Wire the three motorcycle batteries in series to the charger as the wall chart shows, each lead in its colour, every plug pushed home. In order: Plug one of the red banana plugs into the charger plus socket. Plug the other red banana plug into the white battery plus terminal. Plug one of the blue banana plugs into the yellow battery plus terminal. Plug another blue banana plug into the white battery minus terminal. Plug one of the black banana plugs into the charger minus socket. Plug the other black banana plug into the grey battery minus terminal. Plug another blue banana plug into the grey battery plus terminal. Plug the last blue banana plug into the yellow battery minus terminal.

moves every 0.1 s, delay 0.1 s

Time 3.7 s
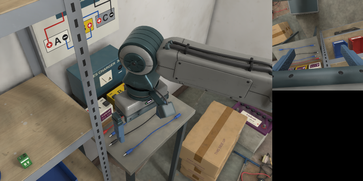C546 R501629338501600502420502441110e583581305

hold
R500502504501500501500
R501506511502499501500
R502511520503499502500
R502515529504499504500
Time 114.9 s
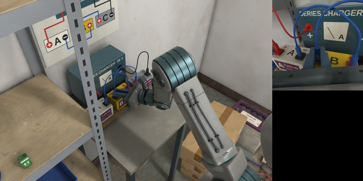C546 R474699439411525539540500592012e524608371

R501506500
R501505499
R501506499
R501507499
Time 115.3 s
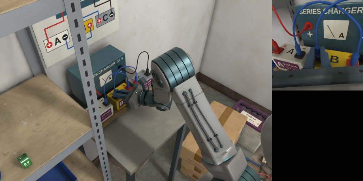C546 R474701439411524539540500592012e523609372

R500508500
R500509500
R501508500
R501507500
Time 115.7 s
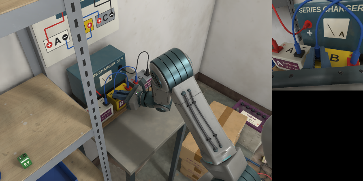C546 R474702439411524539540500592012e523610373

R501507500499500498500
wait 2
R501506500
R501505500
R501503500
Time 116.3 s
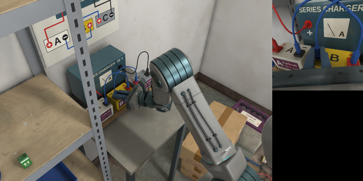C546 R474702439411524538540500592012e523610373

R501502500
R501501500
R501500500
hold
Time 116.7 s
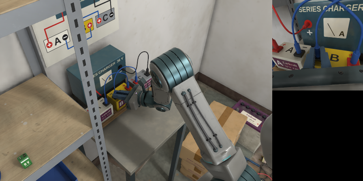C546 R474702439411525538540500592012e523610372

hold
R501500500500500500514
R501500500500500500512
hold
hold
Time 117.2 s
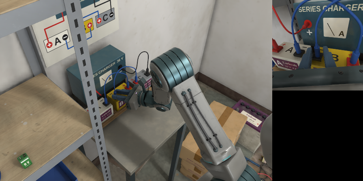C546 R474702439411525538540500592025e523610372

R500500499
hold
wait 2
R509497496
R519495492
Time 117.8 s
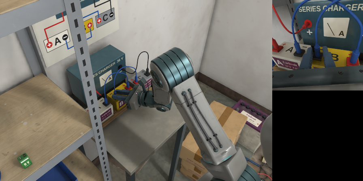C546 R474702439411525538540500592024e523609372

R524493490
R522494491
R513496494
R505499498
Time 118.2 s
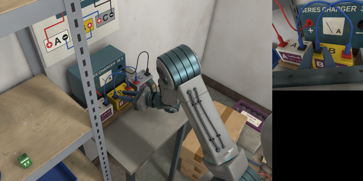C546 R483700435411525539540500592024e528606371

hold
hold
R502495499499501499540
R505490497499501498540
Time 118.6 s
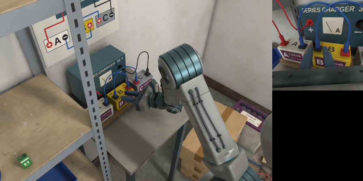C546 R484699434411525538540500592026e529604370

R510484494498502496540
R512480493498503495540
R514476492498504495529
R515474492497504494500
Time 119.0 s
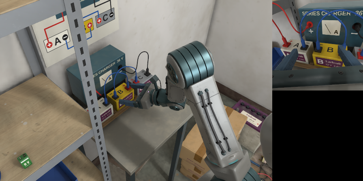C546 R488692431414531541543500590110e537595360

R516474491496504494500
R516474491497504494500
R514476492497504494500
R513478493497503495500
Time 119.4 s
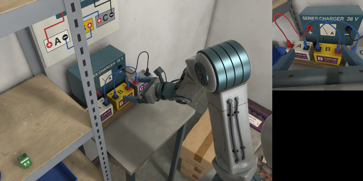C546 R494682428419539544548501588110e548587348

R511483494498502496500
R508488497499502497500
R503494499
hold
